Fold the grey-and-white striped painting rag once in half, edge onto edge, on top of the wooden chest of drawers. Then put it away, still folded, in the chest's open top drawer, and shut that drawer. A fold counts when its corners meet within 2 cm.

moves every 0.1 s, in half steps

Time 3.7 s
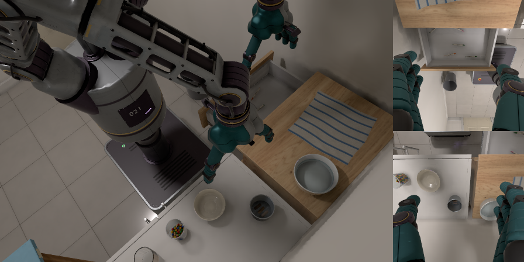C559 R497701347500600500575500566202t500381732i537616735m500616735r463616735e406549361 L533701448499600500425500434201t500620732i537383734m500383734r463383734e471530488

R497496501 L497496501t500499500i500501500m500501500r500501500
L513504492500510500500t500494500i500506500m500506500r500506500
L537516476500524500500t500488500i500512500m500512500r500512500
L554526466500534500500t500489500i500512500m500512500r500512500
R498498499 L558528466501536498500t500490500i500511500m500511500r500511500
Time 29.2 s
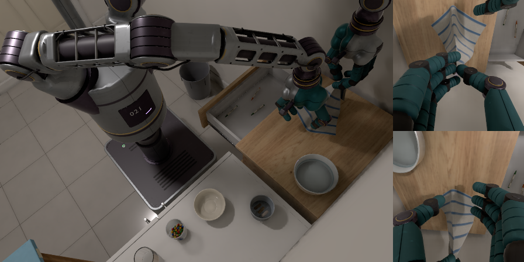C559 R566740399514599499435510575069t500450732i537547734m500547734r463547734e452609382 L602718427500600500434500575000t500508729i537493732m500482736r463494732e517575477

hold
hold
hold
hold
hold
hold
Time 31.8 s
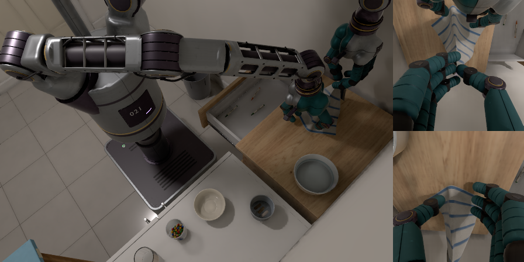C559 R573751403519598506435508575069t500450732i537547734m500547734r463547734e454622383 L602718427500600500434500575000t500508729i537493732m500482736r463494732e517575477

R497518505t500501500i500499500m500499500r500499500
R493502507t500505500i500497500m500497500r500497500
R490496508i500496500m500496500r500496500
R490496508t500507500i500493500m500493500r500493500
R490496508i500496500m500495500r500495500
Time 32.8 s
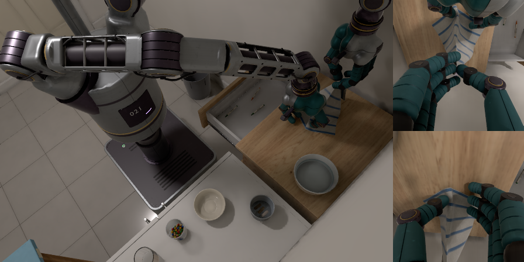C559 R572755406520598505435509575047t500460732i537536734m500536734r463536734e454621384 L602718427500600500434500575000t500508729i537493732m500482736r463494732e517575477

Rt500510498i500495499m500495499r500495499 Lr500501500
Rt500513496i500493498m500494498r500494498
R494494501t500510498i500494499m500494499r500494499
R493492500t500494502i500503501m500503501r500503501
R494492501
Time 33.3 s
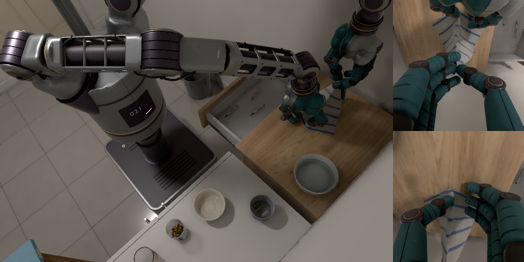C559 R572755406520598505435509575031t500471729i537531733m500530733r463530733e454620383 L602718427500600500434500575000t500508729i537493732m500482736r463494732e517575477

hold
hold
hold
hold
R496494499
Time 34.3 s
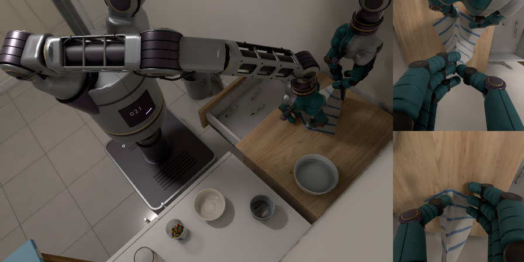C559 R571755406520598505435509575044t500463732i537535734m500535734r463535734e454620383 L602718427500600500434500575000t500508729i537493732m500482736r463494732e517575477

hold
hold
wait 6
R503498499t500502500i500498500m500498500r500498500
R506500499t500501500i500499500m500499500r500499500
R508502498t500505499i500498500m500497500r500497500
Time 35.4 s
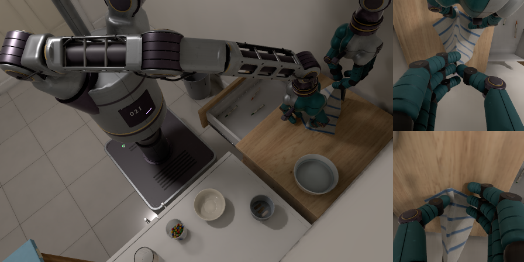C559 R573755406520598506435509575042t500463732i537534734m500534734r463534734e454622384 L602718427500600500434500575000t500508729i537493732m500482736r463495732e517575477

R508502496t500504500i500496500m500496500r500496500
R508500496t500509500i500491500m500491500r500491500
R506500494t500504500i500496500m500496500r500496500
R503500495t500504500i500496500m500495500r500495500
R502500494t500504500i500496500m500495500r500495500
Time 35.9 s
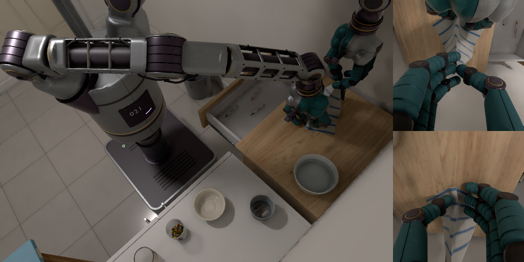C559 R575756405519598506435508575028t500470731i537528734m500527734r463527734e455627386 L602718427500600500434500575000t500508729i537493732m500482736r463495732e517575477

hold
R498498496t500504500m500495500r500495500
Rt500504500i500497501m500495500r500495500
Rt500504500i500497501m500495500r500495500
R498498499t500504501i500497501m500495500r500495500
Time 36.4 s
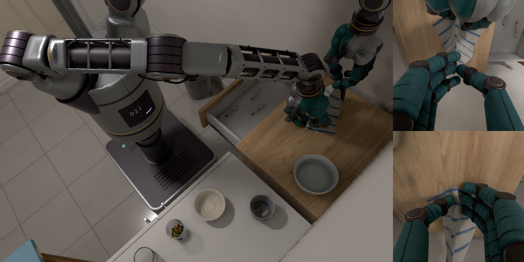C559 R575756404519598506435509576015t500476731i537523734m500519734r463519734e455627386 L602718427500600500434500575000t500508729i537493732m500482736r463495732e517575477

Rt500504500i500496500m500495500r500495500
Rt500504500i500496500m500495500r500495500
Rt500505500i500496500m500495500r500495500
Ri500496500m500495500r500495500
Rt500504500i500496500m500495500r500495500
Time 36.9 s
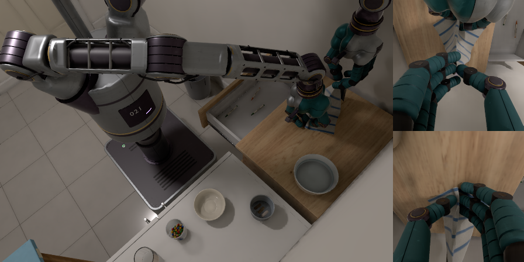C559 R576756404519598505435509576002t500482732i537517734m500512735r463512735e455627386 L602718427500600500434500575000t500508729i537493732m500482736r463495732e517575477

Rt500505500i500496501m500495500r500495500
Rt500505500i500497501m500494500r500495500
Rt500506500i500496501r500496500
Rt500501499i500495500m500498499r500497500
Ri500495500
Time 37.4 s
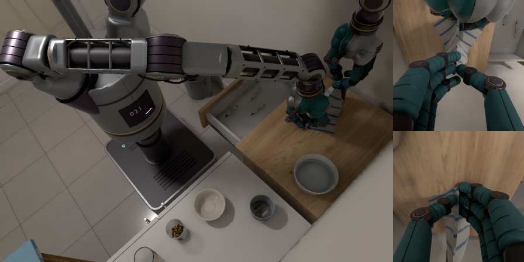C559 R576756404520598505435509576000t500483734i537511735m500511737r463506735e455627386 L602718427500600500434500575000t500508729i537493732m500482736r463495732e517575477

Ri500495500
Ri500495500
Rt500507497i500499499m500495498r500498499
Rt500512495i500498498m500492497r500495498
Rt500516494i500497498m500490496r500493497
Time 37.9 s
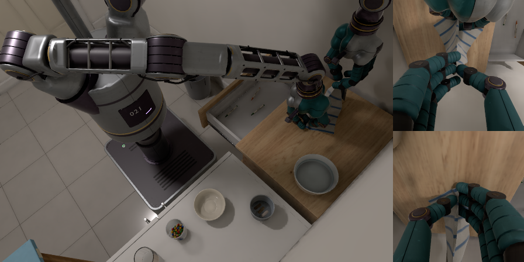C559 R576756404520598505435509575000t500483732i537506734m500511736r463504734e455627386 L602718427500600500434500575000t500508729i537493732m500482736r463495732e517575477

Rt500513495i500498499m500491497r500496498
Rt500508497i500501500m500493497r500501500
Ri500503501m500492497
hold
hold
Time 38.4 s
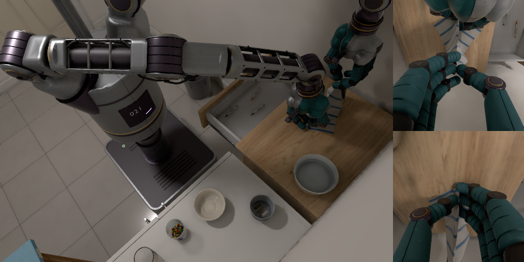C559 R576756404520598505435509575000t500485732i537506733m500513736r463502733e455627386 L602718427500600500434500575000t500508729i537493732m500482736r463495732e517575477

hold
hold
hold
hold
hold
hold
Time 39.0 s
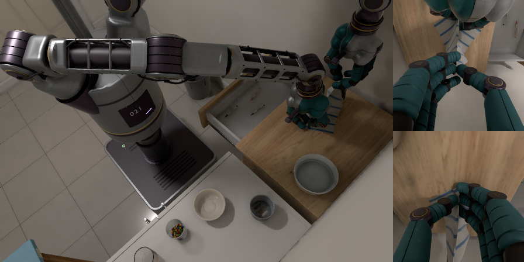C559 R576756404520598505435509575000t500485732i537507733m500513736r463502733e455627386 L602718427500600500434500575000t500508729i537493732m500482736r463495732e517575477

hold
hold
hold
hold
hold
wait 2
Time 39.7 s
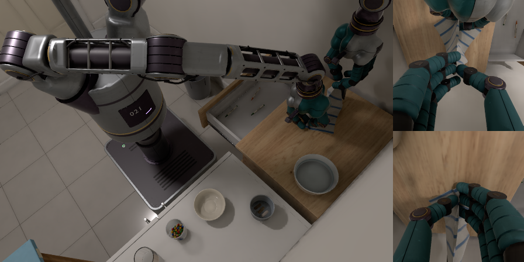C559 R576756404520598505435509575000t500485732i537507733m500513736r463502733e455627386 L602718427500600500434500575000t500508729i537493732m500482736r463495732e517575477

hold
hold
hold
Lt500494497
hold
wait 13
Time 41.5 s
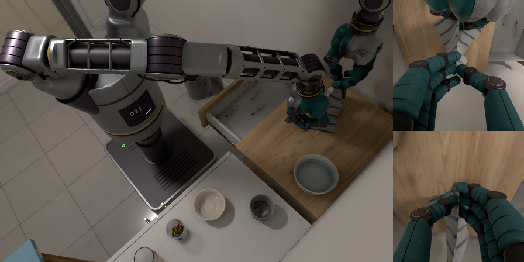C559 R576756404520598505435509575000t500485732i537507733m500513736r463502733e455627386 L602718427500600500434500575000t500508729i537493732m500482736r463495732e517575477

hold
hold
hold
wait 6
R492486495 L497496501
R488476490 L500498500
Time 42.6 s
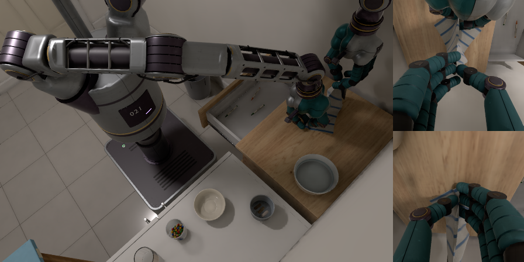C559 R575755403520598505435509575000t500485732i537507733m500513736r463502733e455626385 L602719427500600500434500575000t500508729i537493732m500482736r463495732e517575476

R487466484502500501500 L501498498
R482464483502500504500 L502498497
R481456478499500504500 L504500498
R478450476499500504500t500509497i500499500m500491497r500499500 L504502498t500494498
R482442473501500506500t500510496m500490497r500498500 L507502497
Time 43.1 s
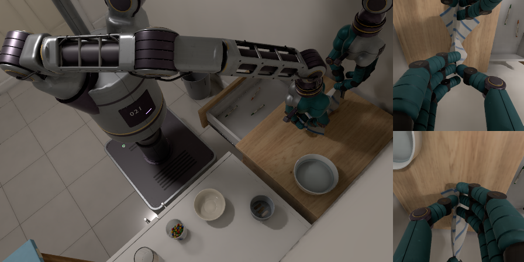C559 R572746398519598505435508576000t500485732i537507733m500513736r463502733e452616379 L603720427499600500434500575000t500508729i537493732m500482736r463495732e518577476

R485438476502500508500t500511495i500498499m500490496r500498499 L508502496
R488436478t500512495i500497499m500489496r500497499 L508502496i500501500
R492436483500498507500t500513494m500488496 L509502497499500497500
R494440487500498507500i500498499r500498499 L509502497
R498444492500500507500t500513494 L509504497t500494497
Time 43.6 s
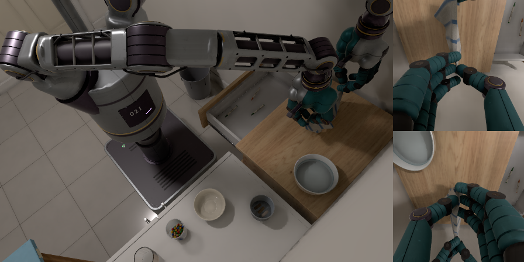C559 R569729393513599506434504575000t500486732i537503732m500514737r463499732e450609377 L607722425500600500434500575000t500508729i537495731m500482736r463495732e520581474

R500452493500500507500m500487495 L508504496m500512495
R499464494500500507500 L507500497
R498478496
L501496503i500499501
hold
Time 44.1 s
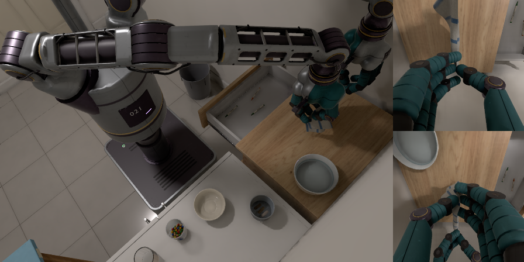C559 R570722392509599507434501575000t500486731i537503732m500514737r463500733e452611380 L608723424500600499434500576000t500508729i537495731m500482736r463495732e521583473

hold
hold
hold
Lm500512496
R494496501t500510496i500501501m500488496r500500501
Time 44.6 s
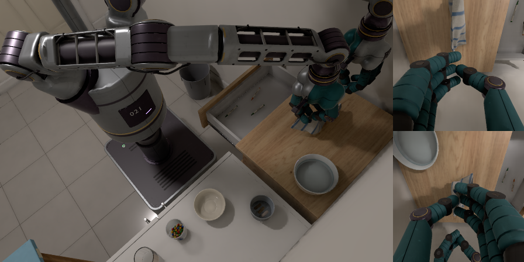C559 R570723391509599506434502575000t500486731i537503732m500514737r463499732e452611380 L609723425500600500434500575000t500507728i537495732m500484735r463495732e521583473

Rt500506497i500503501m500490496r500502501
Rt500505498m500491497r500503502 Lr500501500
Rr500502501
hold
hold
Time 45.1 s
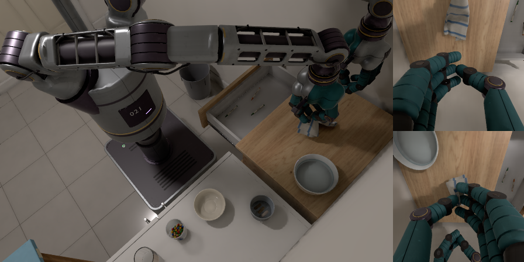C559 R570723392509599506434502575000t500486732i537506733m500514737r463501733e452611380 L609723425500600500434500575000t500507728i537495732m500484736r463495732e521583473

Lt500494498
hold
hold
Li500501500m500511496
hold
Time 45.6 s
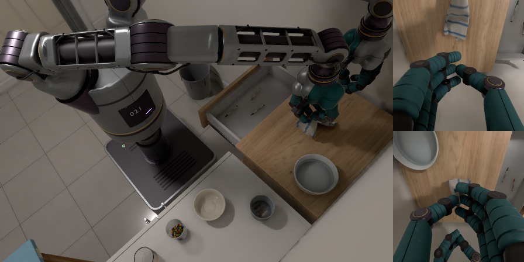C559 R570723392509599506434502575000t500486732i537506733m500514737r463501733e452611380 L609723425500600500434500575000t500506729i537495732m500484736r463495732e521583473

hold
Lr500501500
hold
hold
hold
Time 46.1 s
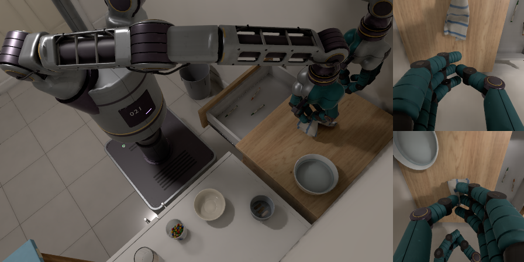C559 R570723392509599506434502575000t500486732i537506733m500514737r463501733e452611380 L609723425500600500434500575000t500506729i537495732m500484736r463496732e521583473

hold
hold
R488484497 L484496495498500503500
R477472492 L474498488497500505500t500502499i500493501m500505497r500493501
R468460486t500506498 L466500482494500506500t500517502i500480503m500491499r500479503
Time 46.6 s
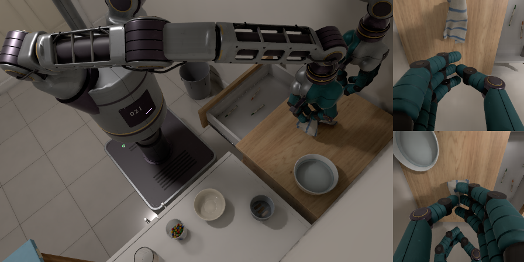C559 R568720391510599506434502575000t500486732i537506733m500514737r463501733e450606378 L606723423498600498434500575000t500507729i537494732m500484736r463495732e521582474

R465456484t500508497m500490496r500500499 L459500475492500509500t500535503i500465503m500473500r500465503
R462448482t500509496i500499500m500489496r500499499 L453500474491500511500i500472502m500476500
R457442481t500507497m500490496 L448502470490500512500t500525501i500480500m500481499r500479500
R452438478t500509496m500489496 L440504468487500516500t500513500m500493499r500491500
R449438476t500510496i500499500r500499500 L436504463486500517500
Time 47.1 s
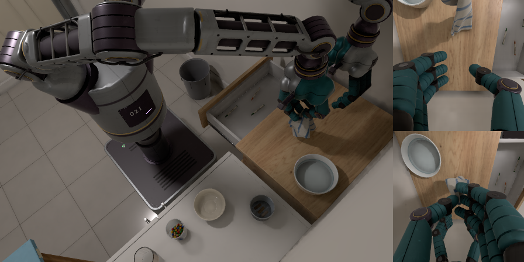C559 R557706385511599506434503575000t500486732i537505733m500514737r463500733e441588368 L591725414487598489434500575057t500544732i537459734m500458734r463458734e520582476

R450446477t500511495i500498499m500488495r500498499 L435506464481500521500i500498500
R455456480t500512495m500487495 L438508467477500523500
R458468484i500498499 L442510472475500527500e526564536
R459472485 L440512470476500530500
R461472484 L442512469474500528500
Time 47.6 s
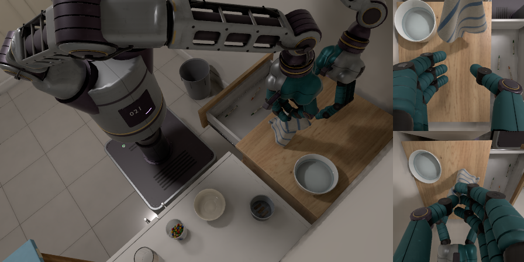C559 R546696380511599506434503575000t500486732i537503732m500514737r463499732e430575361 L574728404466589470435500576059t500545732i537458734m500458734r463458735e524591484

R461472484 L438512467474498528500
R459474485 L439512469477498528500
R462474485t500511495 L442512472478500526500
R467476485t500512495 L448510473479500522500
R472480489 L456508476482498520500
